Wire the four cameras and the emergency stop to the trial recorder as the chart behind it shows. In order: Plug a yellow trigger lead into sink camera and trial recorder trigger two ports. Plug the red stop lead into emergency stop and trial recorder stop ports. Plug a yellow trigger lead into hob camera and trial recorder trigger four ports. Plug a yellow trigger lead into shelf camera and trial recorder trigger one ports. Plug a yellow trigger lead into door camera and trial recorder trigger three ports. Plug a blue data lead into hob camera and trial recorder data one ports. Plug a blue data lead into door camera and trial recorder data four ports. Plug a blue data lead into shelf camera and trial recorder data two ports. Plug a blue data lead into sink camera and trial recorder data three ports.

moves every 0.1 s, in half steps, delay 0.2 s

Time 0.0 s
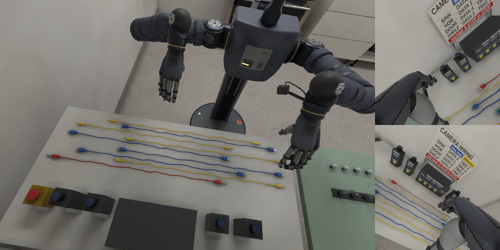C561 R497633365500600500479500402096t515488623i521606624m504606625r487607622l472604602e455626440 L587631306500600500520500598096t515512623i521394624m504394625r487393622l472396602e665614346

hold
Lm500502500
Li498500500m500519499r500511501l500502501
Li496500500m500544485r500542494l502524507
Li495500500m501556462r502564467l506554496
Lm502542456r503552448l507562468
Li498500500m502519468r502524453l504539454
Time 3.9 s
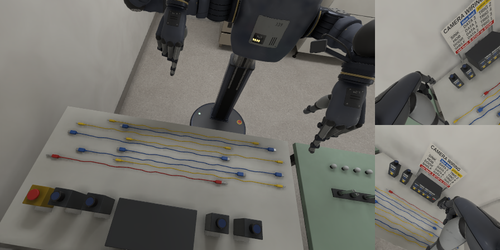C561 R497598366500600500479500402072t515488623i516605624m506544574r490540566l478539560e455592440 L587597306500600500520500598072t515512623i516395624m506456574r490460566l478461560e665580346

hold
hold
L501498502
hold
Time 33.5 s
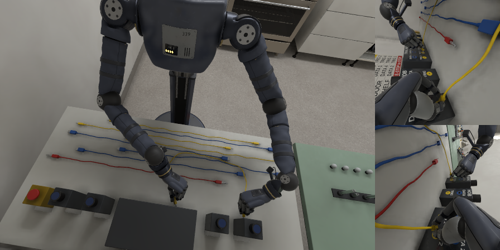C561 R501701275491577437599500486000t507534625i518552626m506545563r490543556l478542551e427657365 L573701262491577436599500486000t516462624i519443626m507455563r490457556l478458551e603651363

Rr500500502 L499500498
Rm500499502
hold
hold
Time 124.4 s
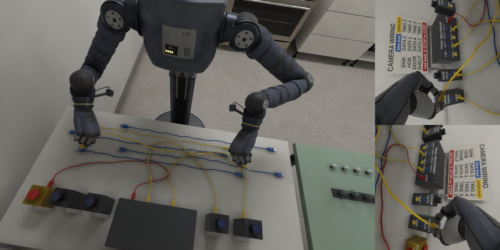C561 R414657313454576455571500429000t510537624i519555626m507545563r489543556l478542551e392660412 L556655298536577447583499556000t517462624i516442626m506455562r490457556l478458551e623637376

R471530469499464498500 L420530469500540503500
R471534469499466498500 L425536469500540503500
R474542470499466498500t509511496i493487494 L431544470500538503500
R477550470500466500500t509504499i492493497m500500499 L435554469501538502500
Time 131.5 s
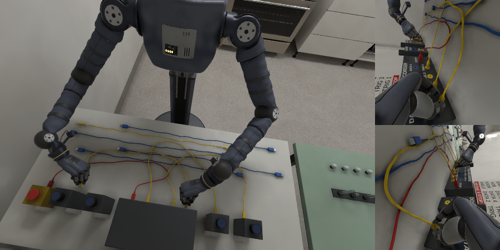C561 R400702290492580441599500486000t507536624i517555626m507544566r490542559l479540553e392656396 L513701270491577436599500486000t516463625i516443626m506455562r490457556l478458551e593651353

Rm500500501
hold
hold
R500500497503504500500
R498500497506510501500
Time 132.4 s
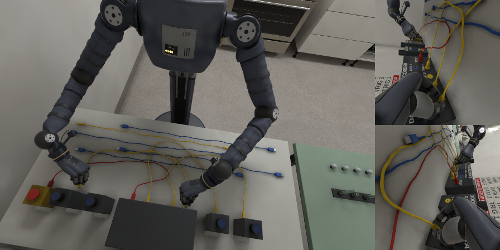C561 R400702290488582445598500479000t508535625i517555626m507544567r490541559l478540554e392656396 L513701270491577436599500486000t516463625i516443626m506455562r490457556l478458551e593651353

R498500491
R498500491
R503498490500490500500
R505496491500482500500
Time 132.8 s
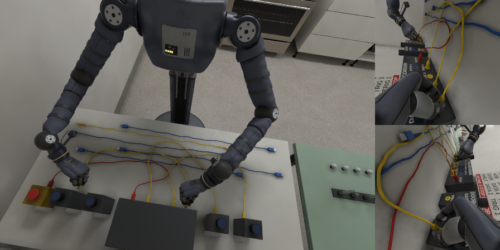C561 R399702288487583446597501477000t508535625i517555626m507544567r490541559l478540554e393656394 L513701270491577436599500486000t516463625i516443626m506455562r490457556l478458551e593651353

R502498493500486500500 L502500496
Rt503510497i501492497
R502500496t502511497i501491497m500500499
Rt501512496i501489496m500500498r500501499l500501499
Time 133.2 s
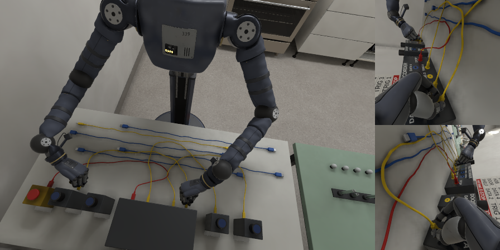C561 R400702287492583445599501486001t510534625i517555626m507544567r490541559l478540554e393655391 L513701270491577436599500486000t516463625i516443626m506455562r490457556l478458551e593651353

Rt501513496i501488496m500500497r500501498l500501498
Rt500515495i502485494
R501500494t500519494i503482493m500501498r500501498
R501500492t500519493i503482492l500500499
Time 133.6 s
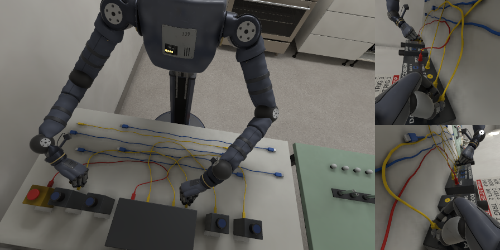C561 R400702287492583445599501486000t510534625i516555626m507544565r490542558l478541553e393655390 L513701270491577436599500486000t516463625i516443626m506455562r490457556l478458551e593651353

R503500490
R504500489i501484493m500500499r500500499
R503500488
R502500486
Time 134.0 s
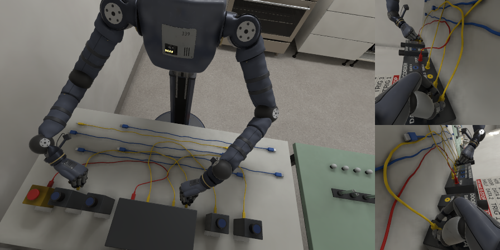C561 R400702287491583445599501486000t507534624i517553625m507545563r490543557l478541551e393654390 L513701270491577436599500486000t516463625i516443626m506455562r490457556l478458551e593651353

hold
hold
R503500490498500497500t502518494
R499498493496500485500t501509498i502492498
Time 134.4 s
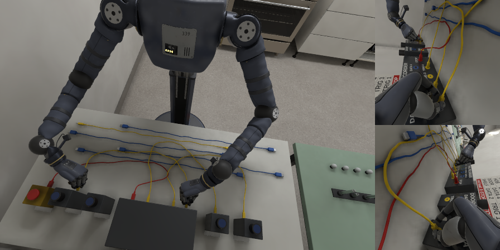C561 R400702286491583445599501486000t507534624i516553625m507545563r490543556l478541551e393654389 L513701270491576436599500486000t516463625i516443626m506455562r490457556l478458551e593651353

R498498494496500472500t500499500i500501500
R496500495494498466500t500498500i500501500
R496500498495498468500t500497499i499503499
R497502500497500480500t500497500i499503500 Lt503479492
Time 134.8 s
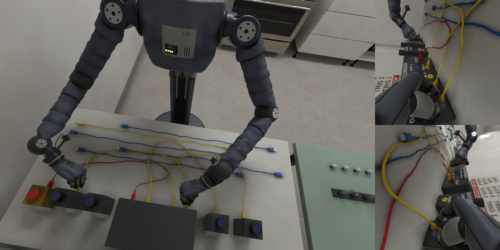C561 R400701286503582443598487486002t508533624i517554626m507545563r490543556l478541551e395655387 L513701270491577436599500486000t516463625i516443626m506455562r490457556l478458551e593651353

R500500500498500494500t503495500i499508500m500499503r500499502l500500501
R501500502498498507500t505497501i499508500m500500504r500497504l501497503
R502500503495498516500t505500500i499506500m500499508r500498506l501498505
R504500502494496522500t504502500r500499504l501499503
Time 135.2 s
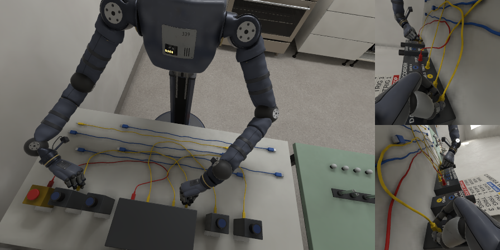C561 R400702286513580442596475487007t508529624i516558626m507545563r490542556l478541551e396655386 L513701270491577436599500486000t516463625i516443626m506455562r490457556l478458551e593651353

R502502503492494526500t503502500m499501504l501500502
R502500503492494526500m499500502r500500502l500500502
R504502505494496522500m500499503r500499503
R501500502495498514500m500499503r500500502l500500502
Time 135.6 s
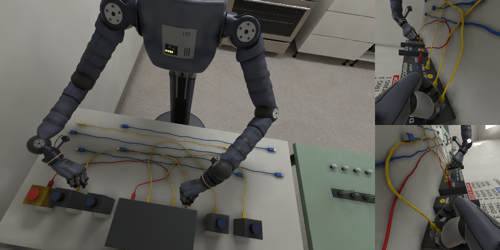C561 R400701286503579438599489491009t513529624i515564626m507544571r490540562l479539556e395656390 L513701270491577436599500486000t516463625i516443626m506455562r490457556l478458551e593651353

R500500500r500500502l500500502
Rr500500502
Rl501500502
hold
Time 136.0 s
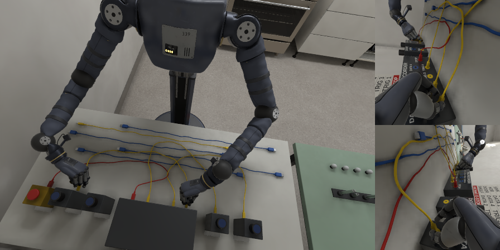C561 R400702287495576436600500493009t514530625i515564626m506543574r490540566l478539559e394656393 L513701270491577436599500486000t516463625i516443626m506455562r490457556l478458551e593651353

hold
R502500499501500507500t501506500i501494500
R502500499501500512500
R503502500502500516500i501494500
R504502499502500519500t500505500i500494500
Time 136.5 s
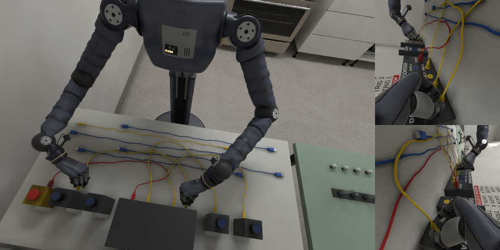C561 R400701287492576436600504493003t515533625i516560626m506544574r490540566l479539560e393656393 L513701270491577436599500486000t516463625i516443626m506455562r490457556l478458551e593651353

R504500499501500514500t500501499i500498499
R502500499t500508497i501493497m500500499r500501499l500500499
Rt501515495i502487495m500500497r500500497l500500497
Rt502519493i503484493
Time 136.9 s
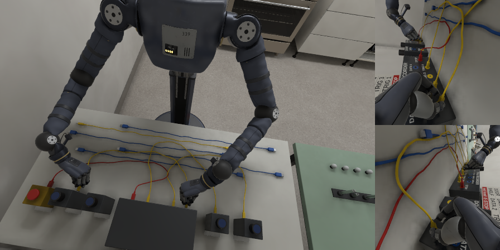C561 R400702287484576436599514493001t515534625i516557625m506544574r490540566l479539560e393656394 L513701270491577436599500486000t516463625i516443626m506455562r490457556l478458551e593651353

Ri503484494m500500497r500500497l501500497
Rt502517494m500500497r500500497l501500497
Rt502521492i503480492m500500497 Lt504475489i504522491m500500501
Rt504532485i506469484m500500497r500500497l500500498 Lt505464481i506533483l500500501
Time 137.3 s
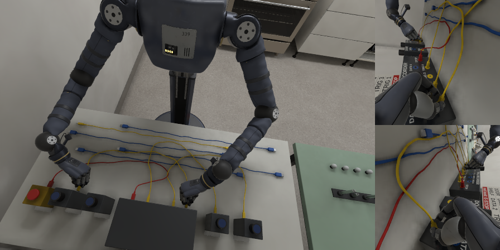C561 R400702287485576436599514493000t515536624i517557625m506544570r491540562l479539556e393656393 L513701270491577436599500486000t516463625i516443626m506455562r490457556l478458551e593651353

Rt505536481i505465479m500500497r500500497l500500498 Lt506461478i508536480
Rt505537480i501465478m500500497l500500498 Li508537479
R503500498t507537480i506465478m500500497r499501498l500501498 Ll501500500
R502500496i507465479m500500497r499501498 L502500493
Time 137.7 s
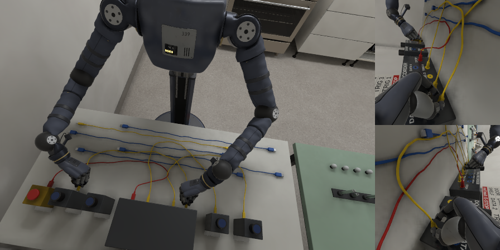C561 R400702287484576436599514492000t514537624i517556625m506544567r491540559l479539554e393656394 L513701270491577436599500486000t516461624i516442626m506455563r490457556l478458551e593651353

R501500494m500501498l500501499 L503500490
R500500490500498500500 L503500488500504500500
R499500486m500501499r500501499l500501499 L502502483500506500500
R497500482500496500500 L504502482500508500500
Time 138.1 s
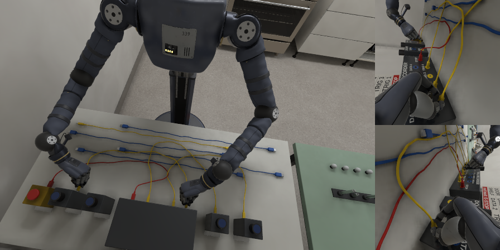C561 R400702287485576437599514493000t514537624i516556625m506545564r490540557l479540552e393655393 L513701270490577437599500484000t516461624i516442626m506455563r490457556l478458551e592651352

R497500480 L504500479497508500500
R494500476r500502499 L504502476497508500500
R493500475497498500500 L504502472498508501500
R492502471 L504502469
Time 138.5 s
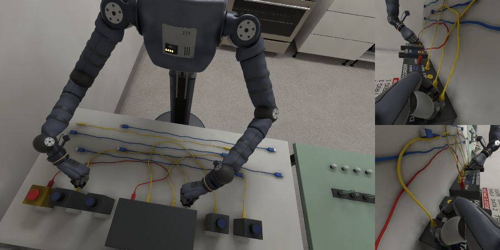C561 R400702286486576437599514495000t516537624i517556625m506545563r490541557l478541551e393655391 L513701269487577437598500479000t517461624i516442626m506455563r490457556l478458551e592650351

R494504472500500500500 L503504468
R494502479 Lt502465480i508539477m500500499
hold
R494504479
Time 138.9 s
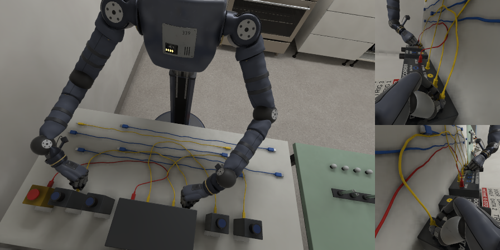C561 R399701284487576437599513496000t519538624i516556625m506545563r490543556l478541551e394654388 L513701267484577438597500475000t520459623i516441626m506455563r490457556l478458551e590650349

Lt500466480
R496504485 L501502484
R499504488 L500502490
R500504490 L500502490
hold
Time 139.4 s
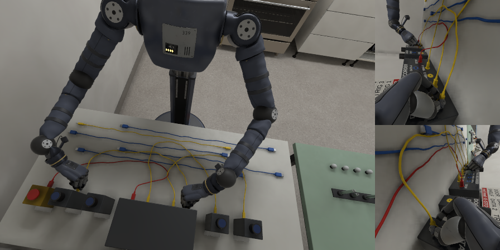C561 R399701284487576436599514496000t519537624i516556625m506545563r490543556l478541551e394654389 L513701267484577438597500476000t519459623i516441626m506455562r490457556l478458551e590650350

hold
R500502490t501528487i506472485 L500502490t499473487i506532485
R501502492t500510497i502490497 L501502492t500490497i502511497
R502504493t500499500i500501500 Lt500501500i500499500
R501504494t500498500i500502500 L501502494t500502500i500498500
R501504494t500498500i499503500 Lt500503499i499497499
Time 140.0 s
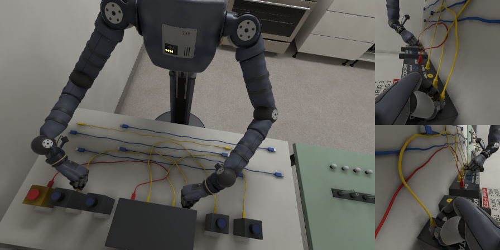C561 R399701284487576436599514496000t519536624i516556626m506545563r490543556l478541551e393655389 L513701267484576437597500476000t519460624i516440627m506455562r490457556l478458551e591650350

Rt500497500i499504500 Lt499504499i499497499
Rt498495500i499506500m500498503r500500503l500500503 Lt498508500i499495499m500501505r500502503l501502502
R501496504t496495500m500499503r500499504l500499503 L502496503t497507501i500497499m500501504r500503504l500501502
R501480512t496497500m500499507r500498507l501498506 L503480510t497505501i500500499m500501508r500502507l501502506
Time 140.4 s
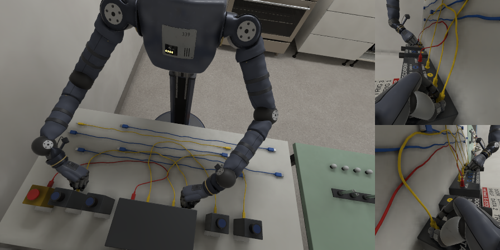C561 R400702283487576436599514496004t519533624i516559626m506545563r490543556l478541551e394655389 L513701266485576437597500476002t519463623i515437626m506455562r490457556l478458551e591650350

R500460520m500500504r500499504 L506462521i500502500m500500504l500501504
R497446538500506500500t499501500r500501503l500500503 L515446536500494500500r500501503
R493438556499514498500m500500502r500500502l500500502 L524440550502486499500t499501500m500500502r500500502l500500502
R492444565499524498500m500500502l500500502 L529446561502476499500m500500502r500500502
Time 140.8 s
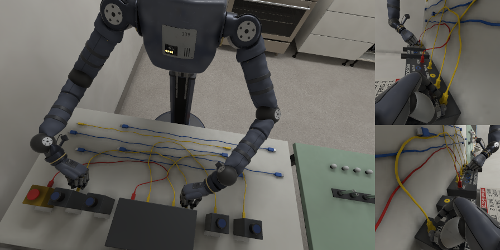C561 R400696286486576436599514495010t515529624i515564626m506544569r490541562l479539557e390654395 L514696269485576437597500477009t516470624i515435625m506457570r490460563l479460556e597648352

R489458567499532498500m500500502 L533458563500468500500m500500502r500500502l500500502
R489472564496534498500m500500502r500499502 L535470559500466500500m500500502r500500502e535514559
R489480561496534498500m500500502 L535480554500464500500m500500502
R487486558498536497500m500500502e505502575 L533488553500464500500m500500502l501500501
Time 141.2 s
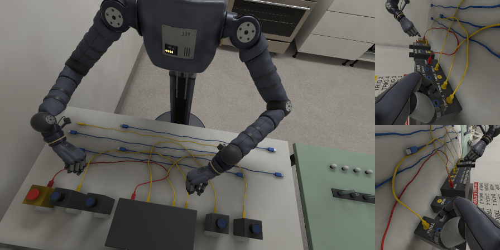C561 R397685301475575439596513475009t515530624i515564626m507543571r490541564l479539559e383651413 L521685282498576435600500496010t515471624i515435626m507457571r490460565l478460558e607647363

R486490557498536497500m500500502e516508569 L535492551500464500500m500500502
R487494558499536498500e522512567 L535494549500464500500
R487498555497536500500e529518561 L535498549500464500500
R486502554497534500500e540524558 L534502547500464500500
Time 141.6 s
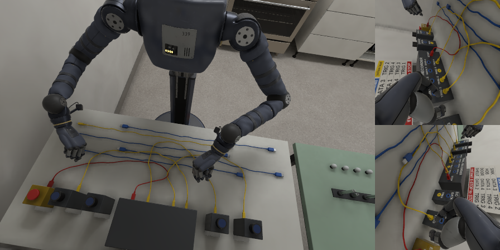C561 R394682312463575445588510454009t515530624i515564626m507543573r490540566l479539559e385652425 L529682292513576437598500519010t515471624i515436626m507457573r490460566l479461559e610651373

R486504554499534498500 L534504547500464500500
R485506552499536498500 L534506547502464499500
R485508552499536498500 L534508544500464497500
R486508551499536498500 L534512544500464497500
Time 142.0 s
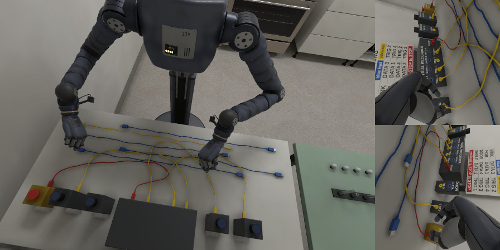C561 R390682326449574457571507430009t515530624i515564626m507543574r490540566l479539559e395658441 L538682304530577443588501548010t515471624i515436626m507457574r490460566l479460559e609657388

R486510551497536500500 L534514544502464499500
R485514549497536500500 L533516543500464500500
R485516549499536498500e578526526 L533516543499466498500
R484518548499536498500e582524520 L533518543502466499500
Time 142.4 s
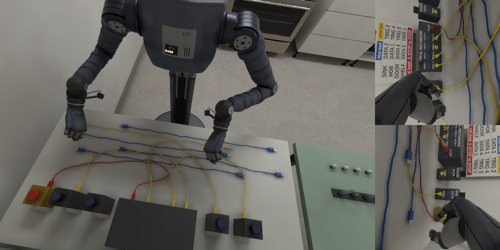C561 R387684337441574469552505415009t515530624i515564626m507543574r490540566l479539559e406662448 L545684313543577452574500567010t515471624i515436626m507457574r490460566l479460559e606661397

R486520547497534500500e579520517 L532522541502464499500
R486522544497534500500e578516513 L532524538502464499500
R484524545499536498500e563508512 L532526538500464497500
R484528545499536498500e541498517 L531528537499464498500
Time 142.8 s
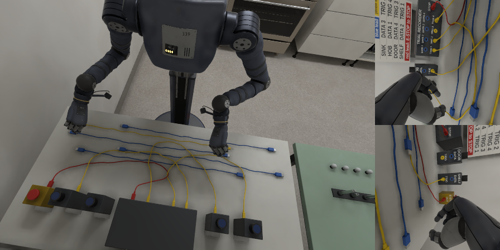C561 R383689349435575486524502403009t515530624i515564626m507543574r490540566l479539559e427668454 L554688324555577467551500586010t515471624i515436626m507457574r490460566l479460559e600665412

R485532542499534498500e528496519 L530532535500466500500
R485536537498534497500e527498512 L527536532502468499500
R489538531497530500500e525500506 L524538527502472499500
R493538521498518501500e509496511 L518538519500482500500
